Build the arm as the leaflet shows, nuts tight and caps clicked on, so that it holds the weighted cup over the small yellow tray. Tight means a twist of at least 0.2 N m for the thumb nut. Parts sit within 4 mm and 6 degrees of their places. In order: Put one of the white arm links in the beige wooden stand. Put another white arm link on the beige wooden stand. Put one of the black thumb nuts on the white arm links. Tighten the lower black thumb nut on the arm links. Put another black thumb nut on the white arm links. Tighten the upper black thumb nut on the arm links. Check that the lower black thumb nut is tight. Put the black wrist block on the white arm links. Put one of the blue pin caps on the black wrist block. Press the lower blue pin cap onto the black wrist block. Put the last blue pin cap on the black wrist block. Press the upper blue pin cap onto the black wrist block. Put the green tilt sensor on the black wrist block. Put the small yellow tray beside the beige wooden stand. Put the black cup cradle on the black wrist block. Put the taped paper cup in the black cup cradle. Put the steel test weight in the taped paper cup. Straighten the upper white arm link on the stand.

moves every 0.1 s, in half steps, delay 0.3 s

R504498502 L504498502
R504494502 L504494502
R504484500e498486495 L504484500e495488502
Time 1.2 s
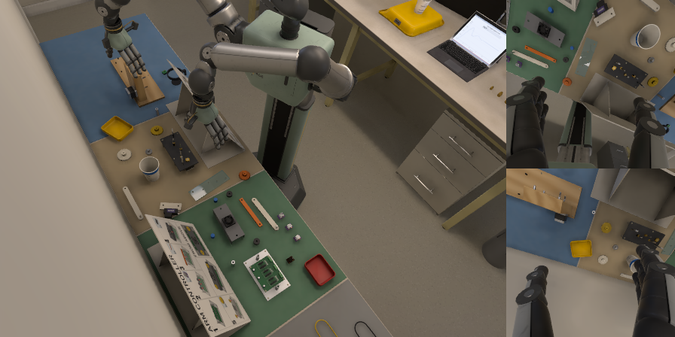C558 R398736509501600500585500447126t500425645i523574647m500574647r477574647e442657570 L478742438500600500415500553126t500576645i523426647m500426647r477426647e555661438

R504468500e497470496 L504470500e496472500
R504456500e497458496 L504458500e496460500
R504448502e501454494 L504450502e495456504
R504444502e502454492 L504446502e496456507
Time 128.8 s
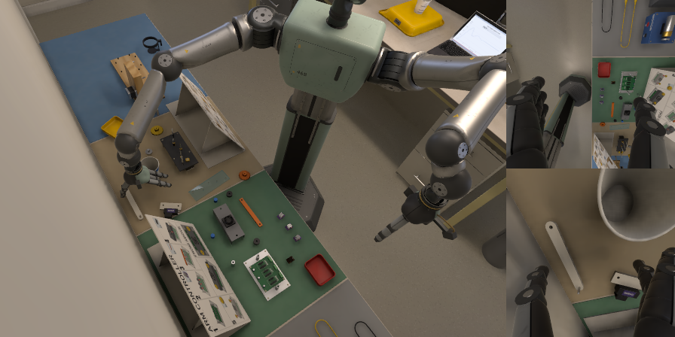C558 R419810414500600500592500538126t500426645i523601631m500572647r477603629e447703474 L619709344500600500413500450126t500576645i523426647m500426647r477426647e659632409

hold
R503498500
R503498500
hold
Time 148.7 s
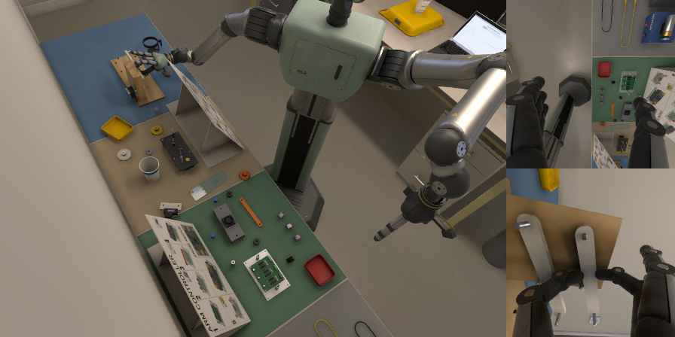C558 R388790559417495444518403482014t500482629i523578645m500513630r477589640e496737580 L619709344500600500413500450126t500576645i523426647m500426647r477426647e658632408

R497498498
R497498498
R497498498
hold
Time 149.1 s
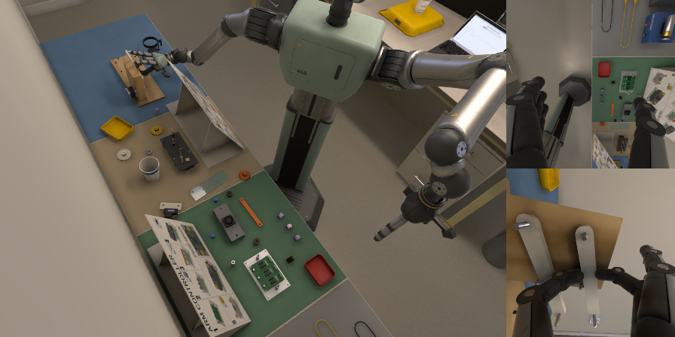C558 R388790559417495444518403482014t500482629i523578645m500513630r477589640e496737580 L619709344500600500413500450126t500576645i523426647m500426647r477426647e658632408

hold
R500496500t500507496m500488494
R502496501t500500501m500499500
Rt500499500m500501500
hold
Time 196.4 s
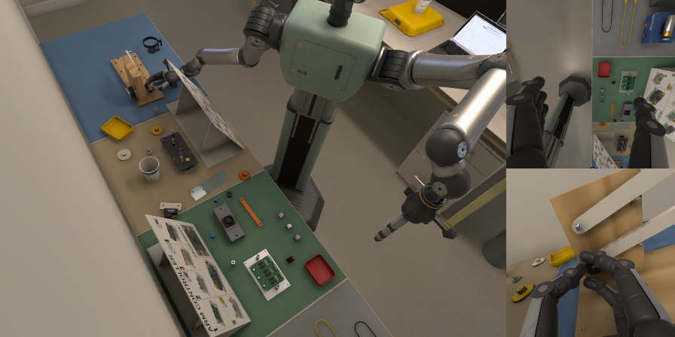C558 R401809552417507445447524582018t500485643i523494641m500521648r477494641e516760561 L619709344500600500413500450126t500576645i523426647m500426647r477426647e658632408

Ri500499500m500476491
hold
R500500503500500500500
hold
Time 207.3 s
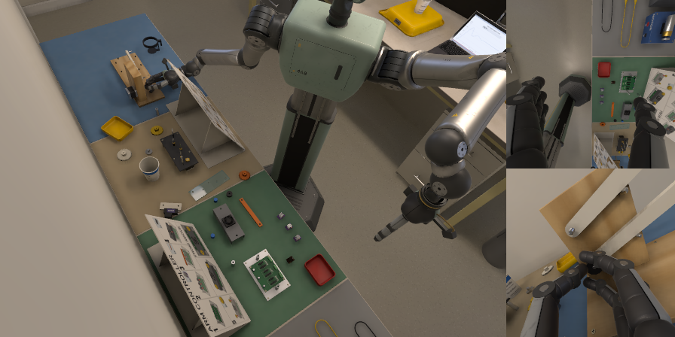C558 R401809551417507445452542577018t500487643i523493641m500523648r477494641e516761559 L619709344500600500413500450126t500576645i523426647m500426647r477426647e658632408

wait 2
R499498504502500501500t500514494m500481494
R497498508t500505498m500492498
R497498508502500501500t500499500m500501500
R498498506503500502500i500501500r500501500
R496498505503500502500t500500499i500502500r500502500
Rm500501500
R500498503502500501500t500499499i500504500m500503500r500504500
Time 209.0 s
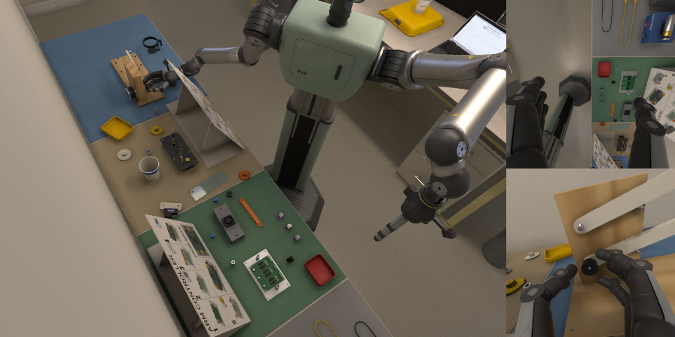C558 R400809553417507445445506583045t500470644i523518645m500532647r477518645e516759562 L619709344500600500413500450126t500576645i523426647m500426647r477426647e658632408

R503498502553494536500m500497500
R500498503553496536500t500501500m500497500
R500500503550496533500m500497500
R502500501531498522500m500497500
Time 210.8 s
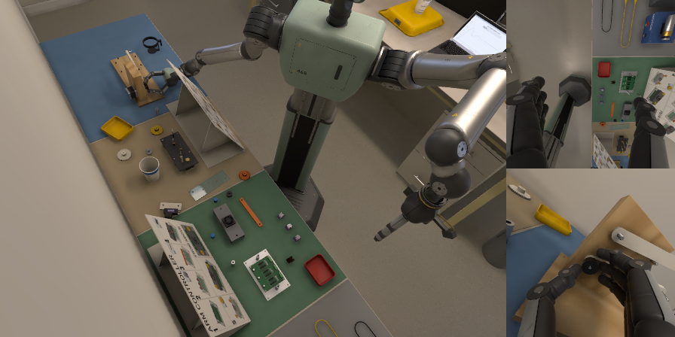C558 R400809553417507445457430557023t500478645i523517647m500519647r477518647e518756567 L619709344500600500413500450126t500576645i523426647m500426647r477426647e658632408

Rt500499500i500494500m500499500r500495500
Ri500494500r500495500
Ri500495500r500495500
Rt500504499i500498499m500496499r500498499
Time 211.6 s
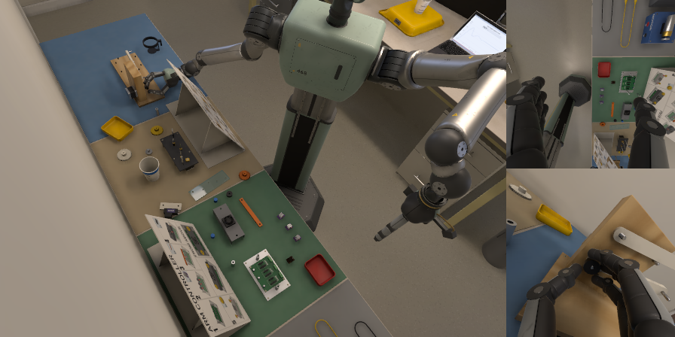C558 R400810552417507445457430557026t500478645i523505647m500522647r477506647e519756567 L619709344500600500413500450126t500576645i523426647m500426647r477426647e658632408

Rm500481494
Rt500515493i500498500m500481494r500499500
Rt500510496i500503502m500485495r500503502
Rt500505499i500506504m500487497r500506504
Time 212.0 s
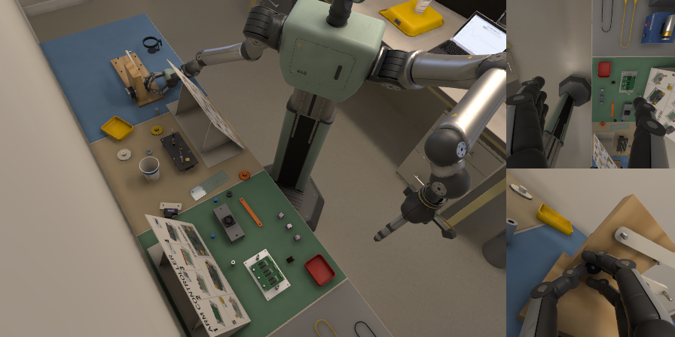C558 R400810552417507445457430557019t500485643i523495642m500522647r477497641e519756567 L619709344500600500413500450126t500576645i523426647m500426647r477426647e658632408

Ri500505503
Rt500506498m500488497
Rt500508497m500489497r500501500
hold
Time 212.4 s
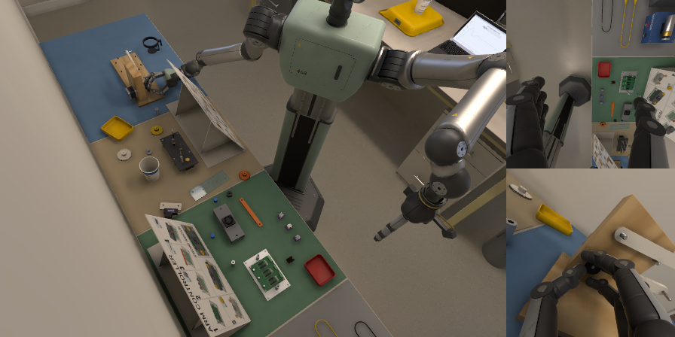C558 R400810552417507445457430557020t500484644i523497643m500522647r477499643e519756567 L619709344500600500413500450126t500576645i523426647m500426647r477426647e658632408

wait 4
R501498498
hold
hold
Rt500513495i500497499m500486496r500497499
Rt500515494i500496498m500485495r500496499
Rt500517492i500495497m500483494r500495498
Rt500519491i500496497m500481494r500495498
Rt500520490i500496498m500480493r500496498
Rm500479493
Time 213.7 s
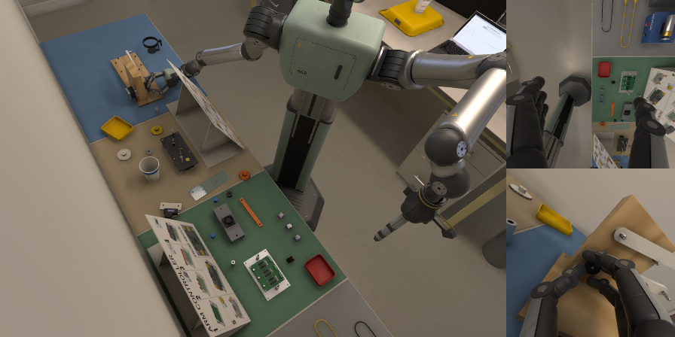C558 R400810552417507445457430557020t500484644i523497644m500521648r477499644e519756567 L619709344500600500413500450126t500576645i523426647m500426647r477426647e658632408

R500496500498498499500r500498499
R500496500489500491500
R500494500475502483500t500517492r500500501
R500494500466502479500t500519491m500478492r500499500
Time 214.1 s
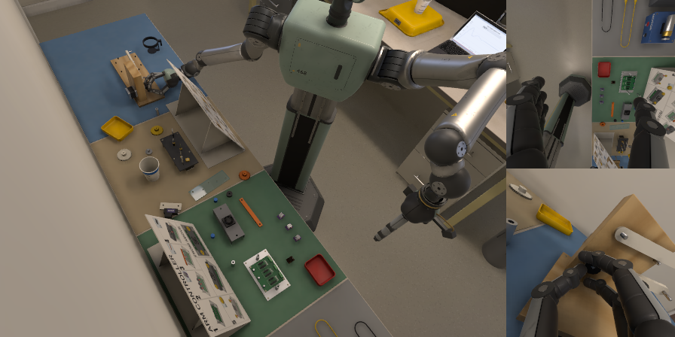C558 R400810552417507445457430557019t500485643i523492641m500522648r477494641e519756566 L619709344500600500413500450126t500576645i523426647m500426647r477426647e658632408

R500494500466502479500
R502492501478502486500
hold
hold
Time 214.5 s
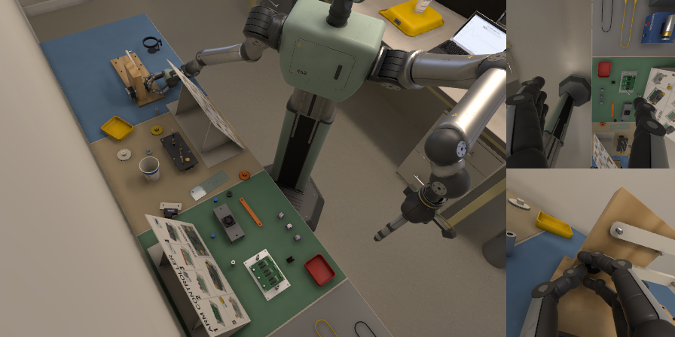C558 R400810552417507445452441565018t500486643i523491641m500522648r477493642e518757565 L619709344500600500413500450126t500576645i523426647m500426647r477426647e658632408

R502490501485500491500
R502490501469502481500
R500490500464504478500
R500494503467504477500
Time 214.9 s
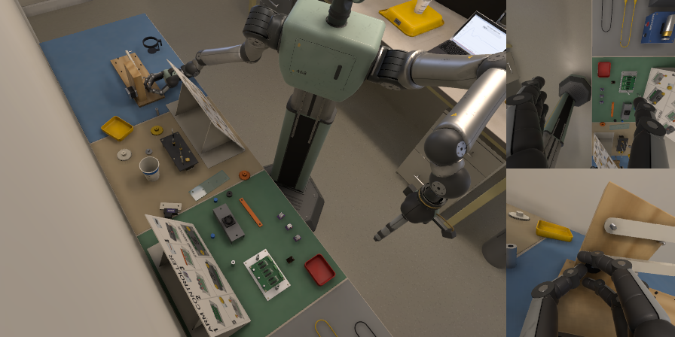C558 R400810552417507445448454572018t500486643i523491641m500521647r477492641e518758565 L619709344500600500413500450126t500576645i523426647m500426647r477426647e658632408

R500496503478502486500
hold
hold
hold
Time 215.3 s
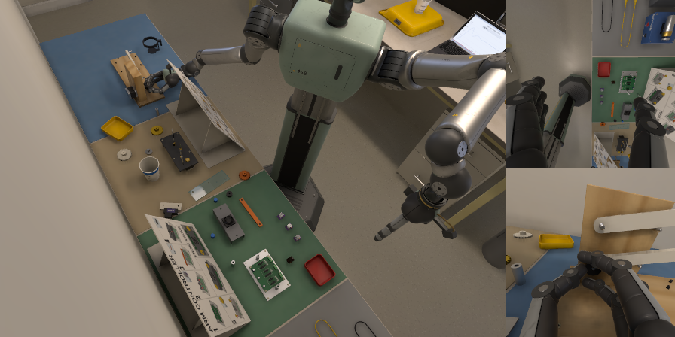C558 R400809551417507445445480581018t500486643i523491641m500521647r477492641e518759563 L619709344500600500413500450126t500576645i523426647m500426647r477426647e658632408

R499498504486500489500
R499498504470502480500
R499498504466504476500
R499500504467502477500
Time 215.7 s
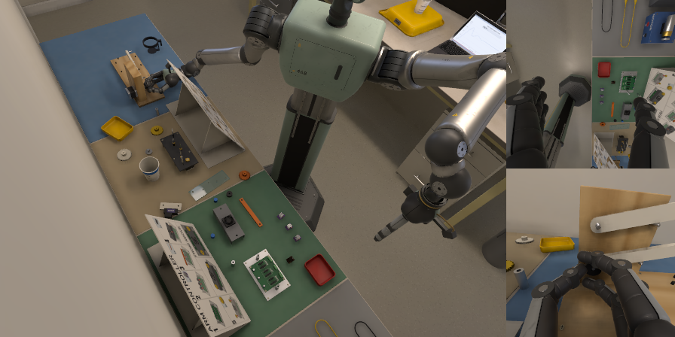C558 R400809551417507445445484582018t500486643i523491641m500521647r477492641e518759563 L619709344500600500413500450126t500576645i523426647m500426647r477426647e658632408

R499500504478502486500
R499502504490502493500
hold
hold
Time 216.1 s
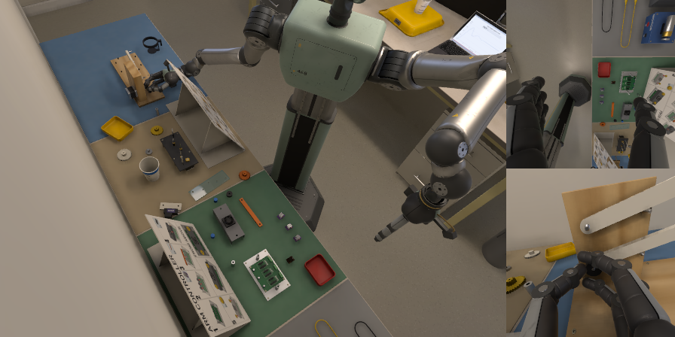C558 R400808551417506445445510583019t500485644i523491641m500522647r477492641e516760561 L619709344500600500413500450126t500576645i523426647m500426647r477426647e658632408

R499500502500500500500
hold
hold
hold
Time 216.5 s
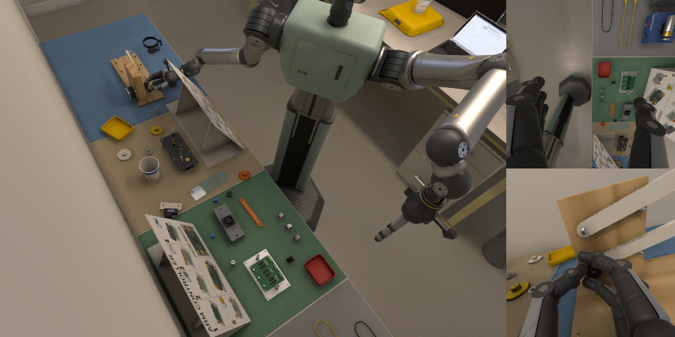C558 R400808551417506445446515583018t500486643i523491641m500521647r477492641e516760561 L619709344500600500413499450126t500576645i523426647m500426647r477426647e658632408

R499506504t500515493i500499500m500482494
R501510506503500500500t500506498m500492498
R501510506504500498500t500499500i500501500m500500501
R501508506504500498500m500501500r500501500
R502508504503498500500i500502500r500502500
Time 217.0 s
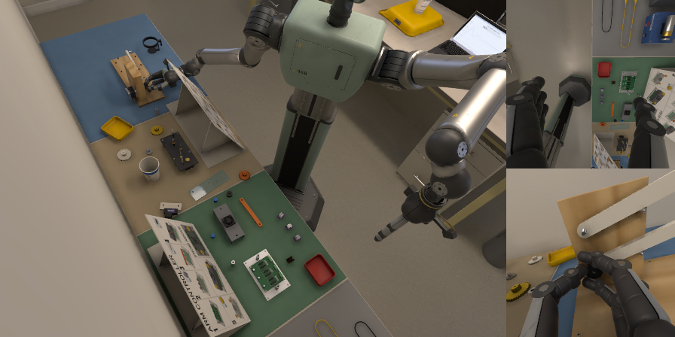C558 R400807551417505445446515583017t500487643i523491641m500521647r477492641e516760561 L619709344500600500413500450126t500576645i523426647m500426647r477426647e658632408

R500508503504498501500t500501499i500502500m500501499
R500508503504500501500t500499499i500503500m500503499r500503500
R503508502506500502500t500495500i500510502m500507500r500509502
R502508504520500510500t500489500i500516504m500509500r500519504
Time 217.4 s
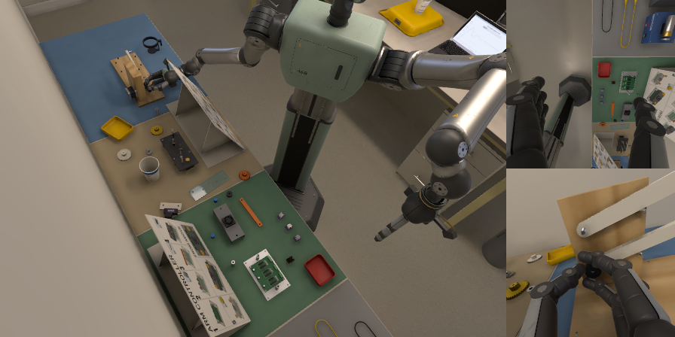C558 R400808552417506445446513583021t500484644i523492641m500523648r477493641e516760561 L619709344500600500413500450126t500576645i523426647m500426647r477426647e658632408

R500506507536498522500t500484501i500520505m500509500r500526505
R501504506545496530500i500523504m500505500
R502502504550496533500t500494501i500519503r500516502
R502500501552496535500t500500501i500513501m500499499
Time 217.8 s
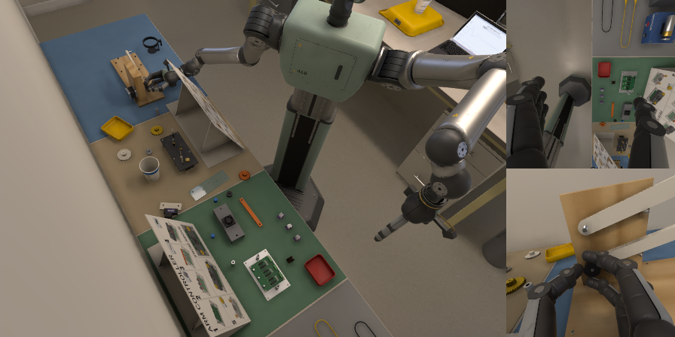C558 R400809552417507445445504583031t500479644i523500642m500528647r477501643e516759562 L619709344500600500413500450126t500576645i523426647m500426647r477426647e658632408

R502500501554496534500t500503500
R502500501553496536500t500504500m500498500
R503500502548496532500m500498500r500501500
R502500501530496520500m500497500r500501500
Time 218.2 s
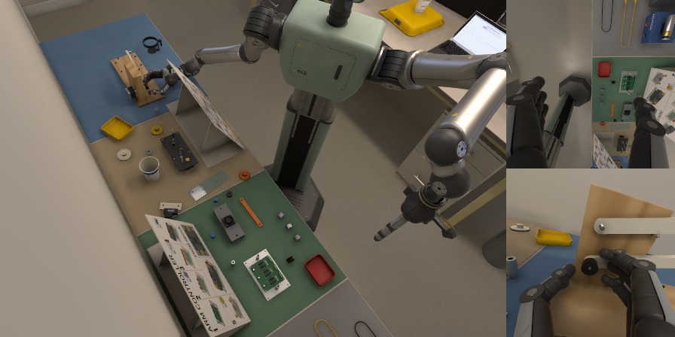C558 R400809553417507445447462576047t500468645i523523647m500532647r477523646e517757565 L619709344500600500413500450126t500576645i523426647m500426647r477426647e658632408

Rm500497500
R502498501502500501500m500497500
R502498501m500497500
hold
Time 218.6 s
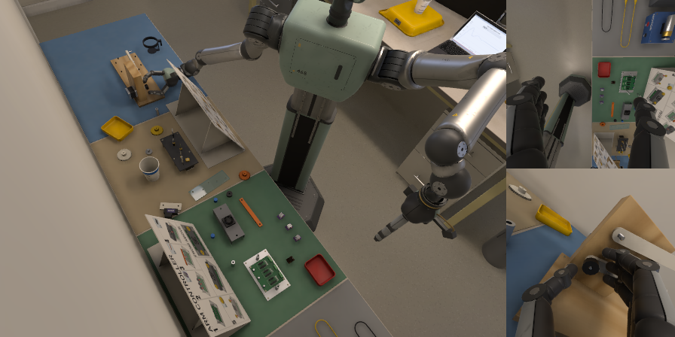C558 R400809552417507445457429556041t500471645i523526646m500530646r477525647e518756567 L619709344500600500413500450126t500576645i523426647m500426647r477426647e658632408

Rt500502500i500499500r500498500
Rt500505500i500495500m500496500r500495500
R500498503t500505500m500496500
Rt500505500m500496500r500495500
Rt500505500i500495500m500496500r500495500
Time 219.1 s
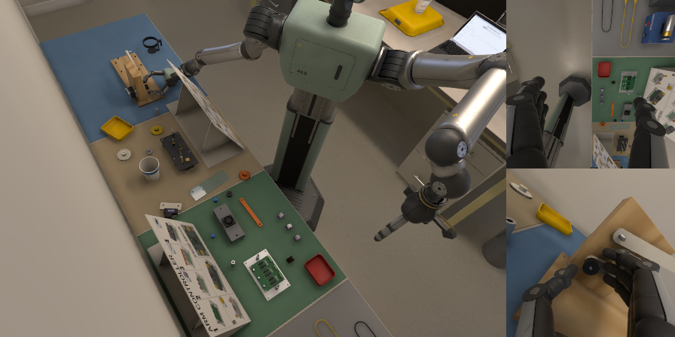C558 R400809552417507445457428555037t500472645i523526646m500526646r477526647e518756567 L619709344500600500413500450126t500576645i523426647m500426647r477426647e658632408

Rt500505500m500496500r500495500
Rt500505500i500495500m500496500r500495500
R503500500t500502500i500495500m500496500r500495500
Rt500499500i500495500m500501500r500495500
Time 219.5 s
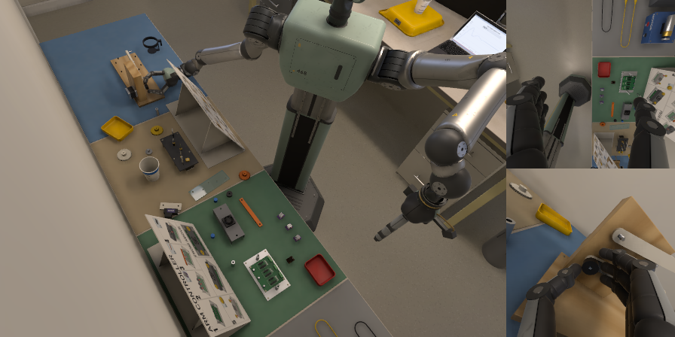C558 R400809553417507445457428555028t500477645i523521646m500523646r477521647e518756567 L619709344500600500413500450126t500576645i523426647m500426647r477426647e658632408

R503500500t500499500i500495500r500495500
R504502498i500495500r500495500
Ri500495500r500495500
Ri500495500r500495500
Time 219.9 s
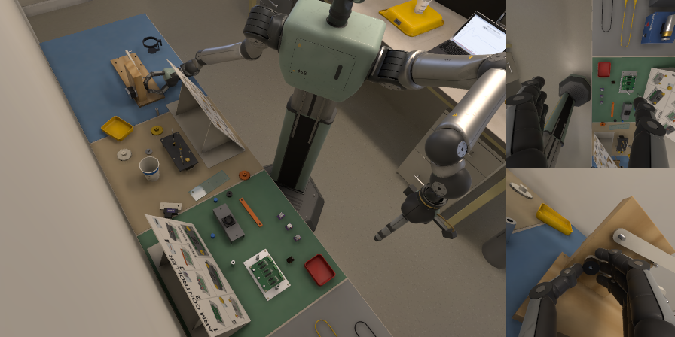C558 R400809552417507445457428555023t500480645i523515646m500520647r477514647e518756567 L619709344500600500413500450126t500576645i523426647m500426647r477426647e658632408

Ri500495500m500499500r500495500
Ri500495500r500495500
Rt500506498i500498499m500496499r500498499
Rt500516494i500495497m500491498r500494497
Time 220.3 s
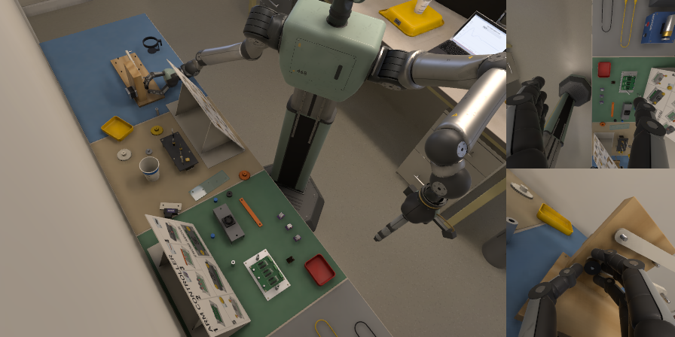C558 R400810552417507445457428555026t500479645i523509647m500523647r477509647e518756567 L619709344500600500413500450126t500576645i523426647m500426647r477426647e658632408

Rt500524489i500491495m500486496r500490494
Rt500522489i500491495m500486495
Rt500520490i500492496m500483494r500492496
Rt500513494i500499500m500485495r500499500
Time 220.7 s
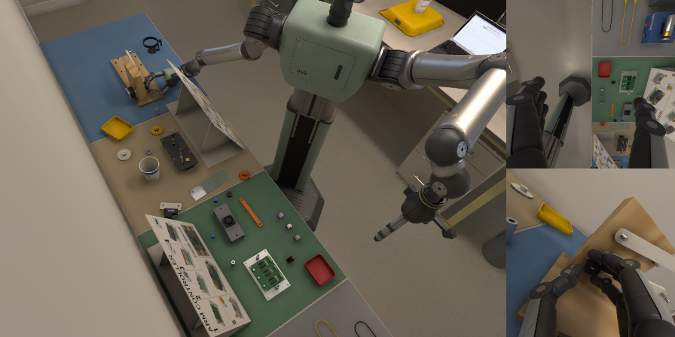C558 R400810552417507445457428555022t500483644i523505646m500522647r477504646e518756567 L619709344500600500413500450126t500576645i523426647m500426647r477426647e658632408

Rt500513494m500484495
Rt500516493i500500501m500482495r500500501
Rt500519491i500498499m500481494r500498499
hold
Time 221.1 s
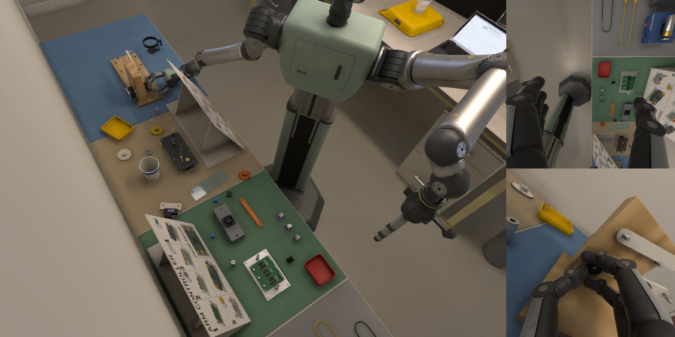C558 R400810552417507445457428555020t500486643i523497642m500524647r477495642e518756567 L619709344500600500413500450126t500576645i523426647m500426647r477426647e658632408

R500496503497500498500i500498499
R500494503487502490500
R500494503475502483500
R500494503466502479500
R502492501464504478500
R502492501477502487500
